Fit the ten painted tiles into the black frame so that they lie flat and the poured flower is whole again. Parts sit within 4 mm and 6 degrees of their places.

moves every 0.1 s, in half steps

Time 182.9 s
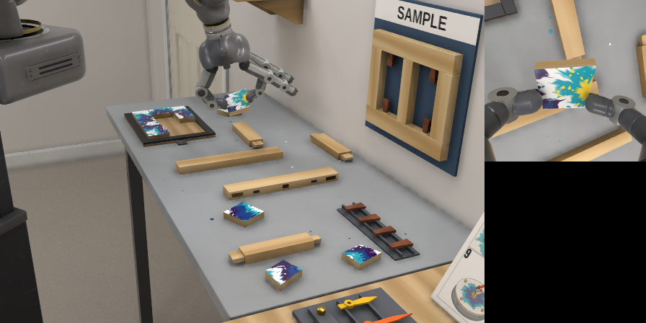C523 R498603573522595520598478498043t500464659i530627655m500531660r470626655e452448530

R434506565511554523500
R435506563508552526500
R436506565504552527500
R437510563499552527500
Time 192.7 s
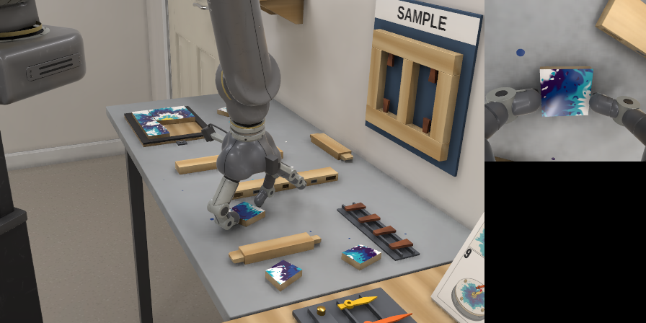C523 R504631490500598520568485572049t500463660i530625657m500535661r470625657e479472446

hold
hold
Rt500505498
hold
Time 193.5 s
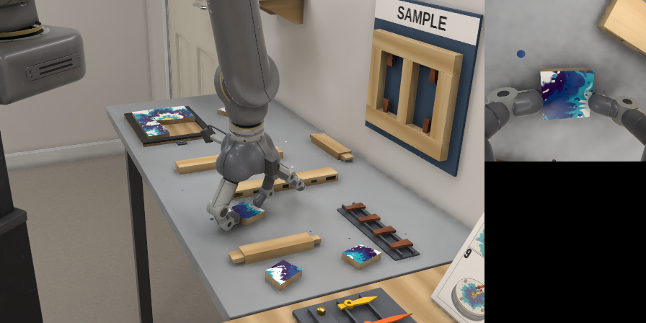C523 R504631490500598520568485572046t500465658i530624657m500534661r470624658e479472447

Rt500504499i500496504r500494505
Rt500505499i500496503
Ri500497503m500491497r500494504
Rt500506499i500505496r500508493
Ri500507494
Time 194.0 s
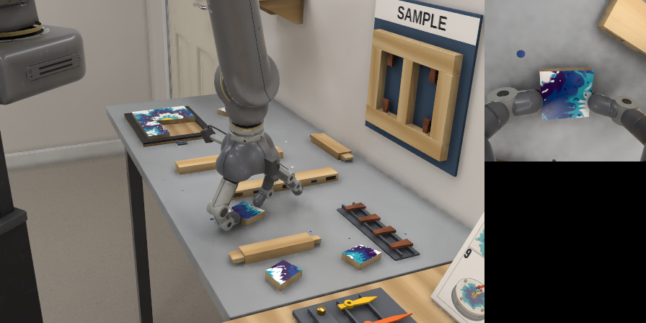C523 R504631490500598520568485572046t500465658i530620661m500534661r470617663e479472447

Rr500508493
Ri500504497r500503497
Ri500502498
Ri500502498
Ri500503497
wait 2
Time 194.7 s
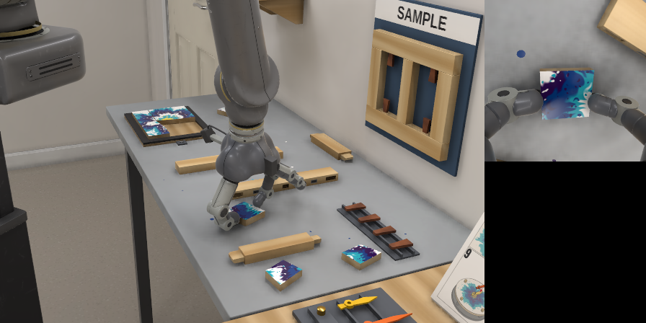C523 R504631490500598520568485572046t500465658i530627655m500534661r470626656e479472447

hold
Rt500504499i500501499m500493498
Rt500501500i500501500m500498500
Rt500499500m500501501
Rt500499502m500501502
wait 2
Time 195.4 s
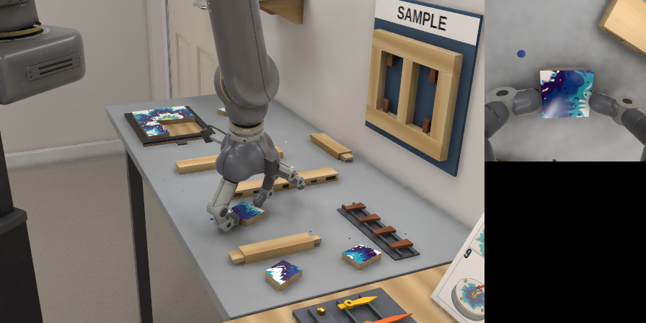C523 R503631490500598520568485572048t500463660i530628654m500535662r470626656e479472446

Ri500499501
hold
R500498500
R500490500t500501498
R500476500
R501460498t500500499
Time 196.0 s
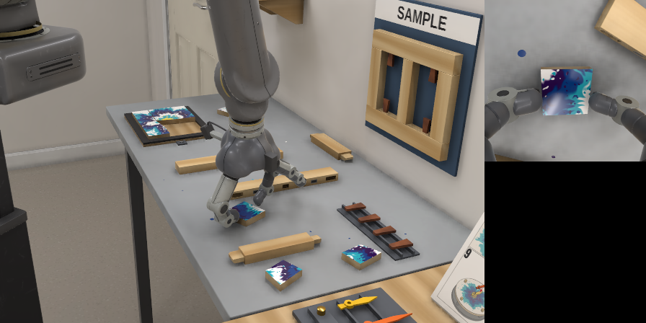C523 R503628490500598520568485572048t500464659i530627655m500535663r470626656e477470446

R501448498t500498501i500499501m500501500r500500501
R499450496
R502462494t500498501r500499501
R503490497i500499501
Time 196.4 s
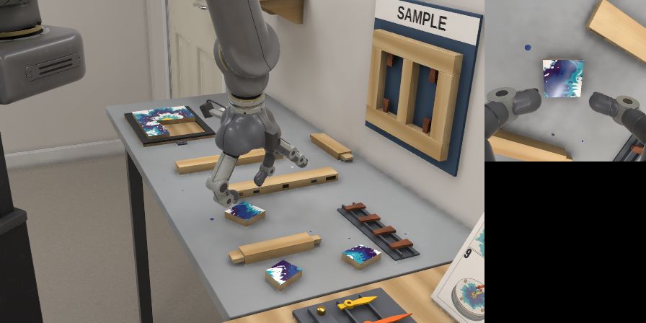C523 R504618489500598520568485572050t500463660i530626656m500536663r470626656e470463442

R500514500500498500500i500499501
R500516500
hold
hold
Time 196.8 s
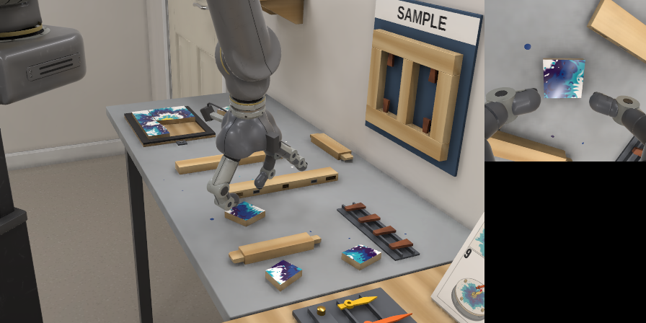C523 R504620489500598520567485572050t500462660i530625657m500536663r470625657e471465443

hold
R503510503
R504520506e515520499
R504524508e519522500
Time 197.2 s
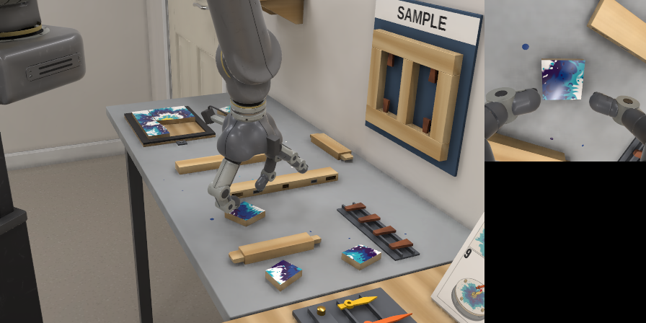C523 R504622490500598520567485572051t500462660i530625657m500536663r470625657e473467442

R502526507e520518509
R501526504500500500500e520516515
R499526504e518516514
R497524501e516514514
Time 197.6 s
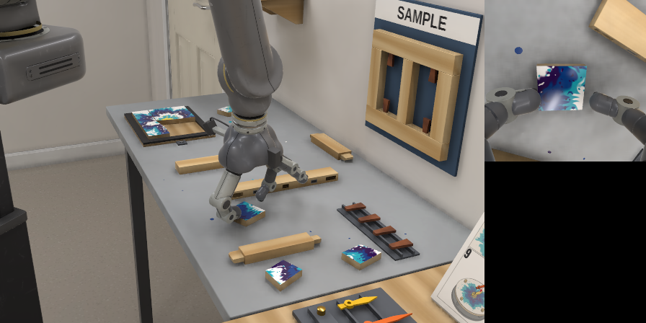C523 R505628491500598520568485572051t500462660i530625657m500536663r470625657e477471445

R497520501e515512511
R497512501e510506508
Re503500505
hold
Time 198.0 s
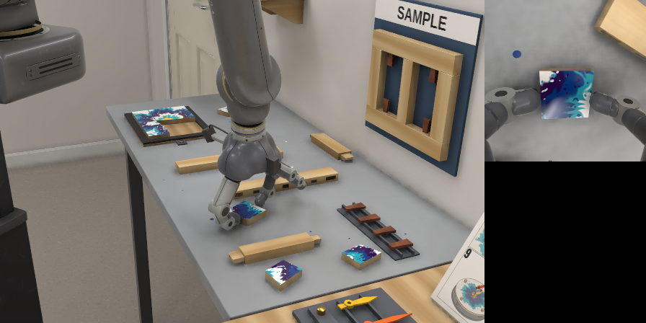C523 R504631491500598520568485572051t500462660i530625657m500536663r470625657e479473446

Rt500499501
Rt500504498m500496497
Rt500505498
Rm500496498
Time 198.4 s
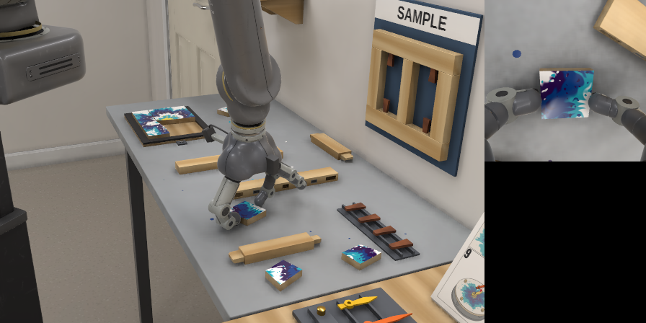C523 R504631491500598520568485572047t500464659i530625657m500534661r470625657e479473446

Rt500501500i500499501m500498500r500499501
Rt500501500i500497503m500496500r500495504
Rt500501499i500496504m500495499r500494505
Rt500502499i500496504m500496499r500494505
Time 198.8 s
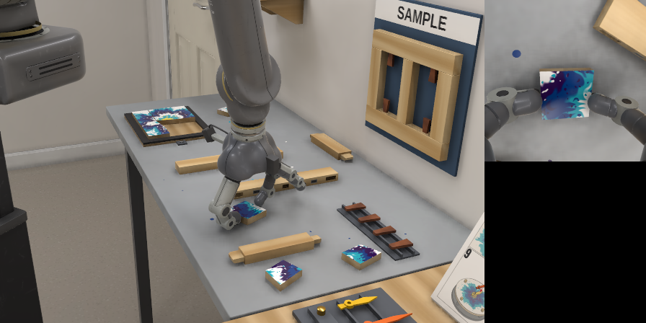C523 R504631491500598520567485572046t500464659i530623659m500534661r470621660e479473446

Ri500503497r500504497
Ri500503497
Ri500504496r500506495
Ri500503497
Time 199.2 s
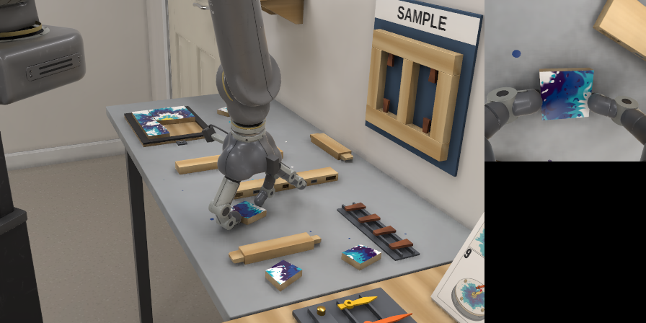C523 R504631491500598520567485572046t500464659i530624658m500534661r470625657e479473446

Rr500502498
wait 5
Rt500501500m500498500
Rt500499500m500499500r500501500
Rt500499502m500501502
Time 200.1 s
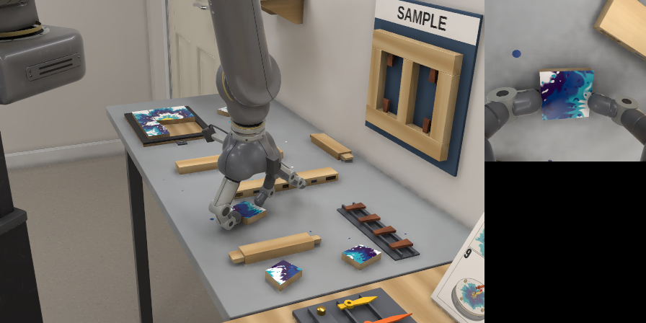C523 R504631491500598520567485572047t500464659i530626656m500534661r470626656e479473446

hold
Rr500499501
Rr500497503
Rr500497503
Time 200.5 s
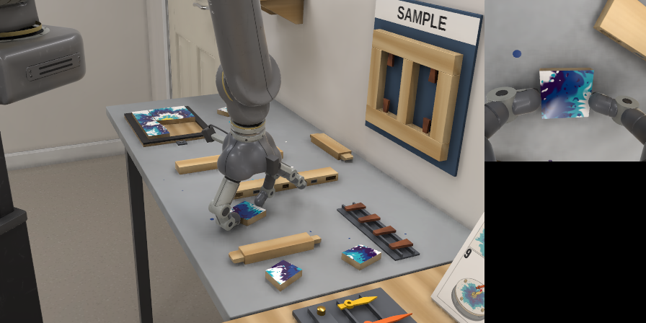C523 R504631491500598520568485572049t500463661i530626656m500535662r470625657e479473446

Rr500499501
R500494500
R500480500t500500499
R500462500r500501499
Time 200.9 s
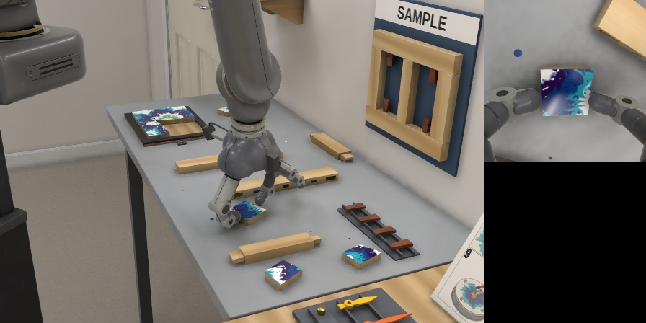C523 R504629491500598520568485572049t500463661i530626656m500535663r470623658e478471446

R498444499497500497500t500499500i500499501m500501500r500502498
R498444499492500491500
R496458501487500487500r500501499
R497482503489500488500t500499500m500501500
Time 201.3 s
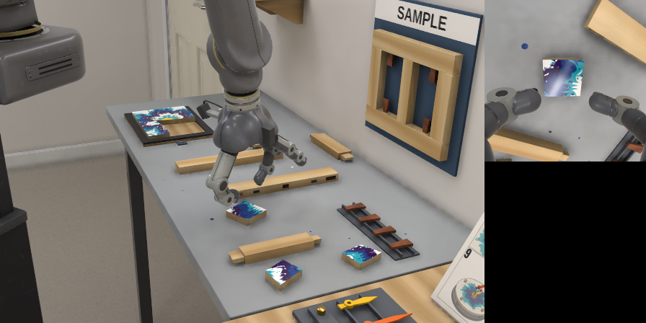C523 R504618490506599515567485573050t500463660i530625656m500535663r470625656e472458455

R501510503492500493500t500499500
R502520501495500496500
hold
R498500499
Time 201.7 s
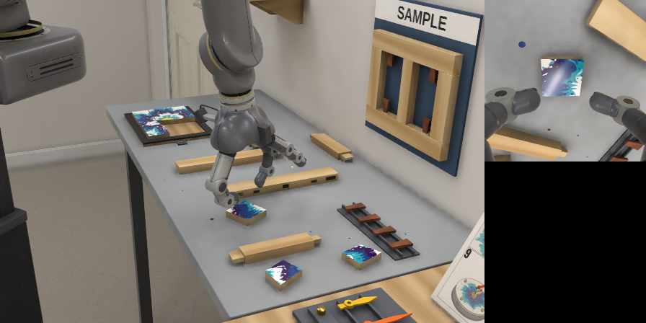C523 R504620491510599511566485574051t500462661i530625657m500536663r470625656e476456471

hold
hold
R503512503
R503522503
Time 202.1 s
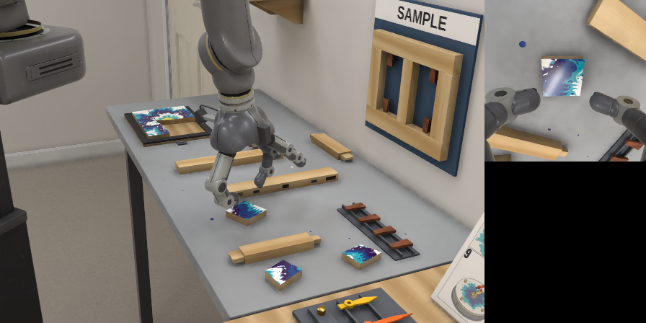C523 R504621491510599511566485573051t500462661i530625657m500536663r470625656e476457472

R503524505
R503524503
R502524501500500500500e521520532
R500526500e520520534
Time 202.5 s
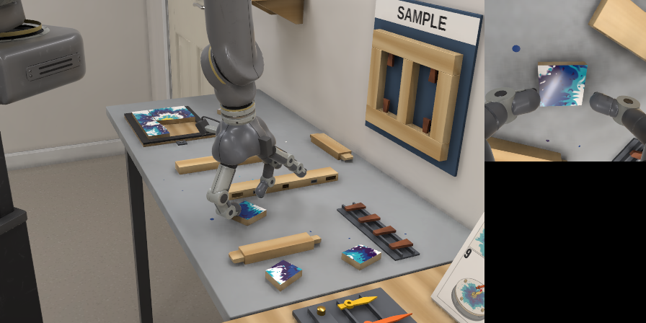C523 R505627492510599511566485574051t500462661i530625657m500536663r470625656e481461478

R500526500e518522533
R500522500e516518528
Re508510520
R500502500
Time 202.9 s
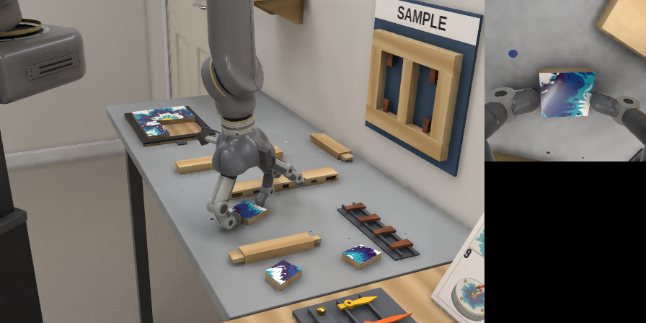C523 R505631491510599511566485574051t500462660i530625657m500536663r470625656e484465484

hold
hold
Rt500504497m500496497
Rt500505497m500495497
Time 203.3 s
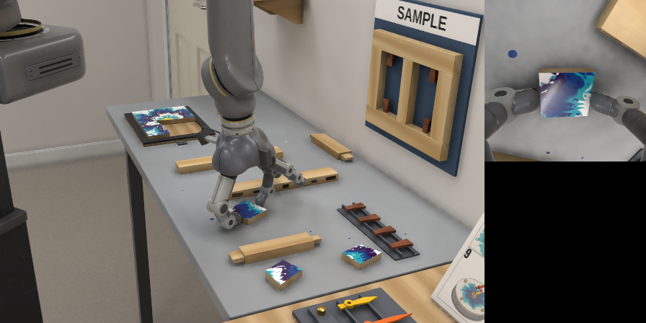C523 R505631492510599511566485574050t500462660i530625657m500536662r470625656e484465485

Rt500505498
Rt500502500i500498502m500496500r500498502
Ri500495505r500495504
Rt500502499i500493506m500495498r500494505
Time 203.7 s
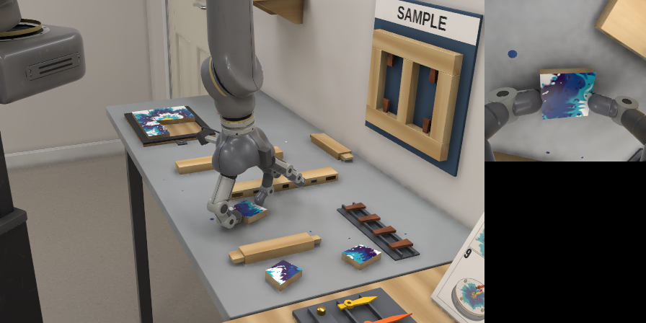C523 R505631492510599511566485574046t500464659i530623658m500534661r470623658e484465485

Rr500494505
Ri500505496r500504497
hold
Rr500507494
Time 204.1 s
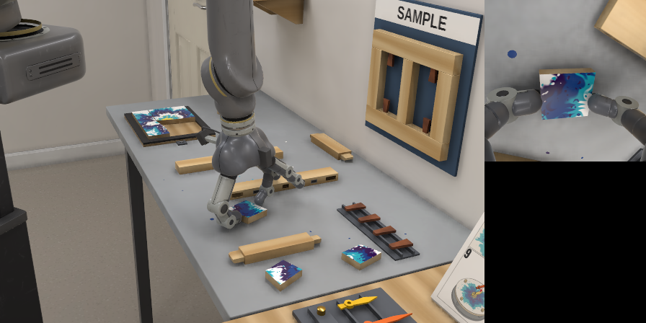C523 R505631492510599511566485574046t500464658i530623658m500534660r470623658e484465485

Ri500503497
hold
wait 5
Rt500501499m500498499
Rt500499500m500499500
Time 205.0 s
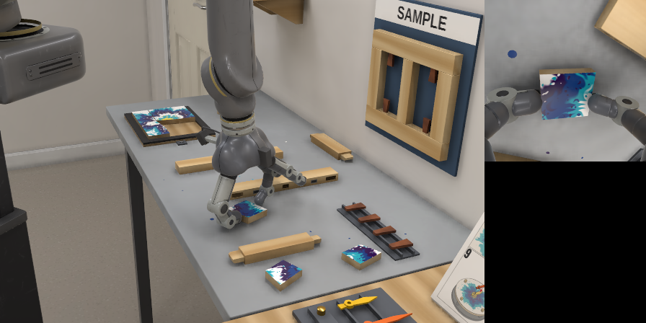C523 R505631492510599511566485574047t500464658i530626655m500534660r470626655e484465485

Rt500499502m500501501
Rt500498503m500502501
Rt500499503
Rm500501501
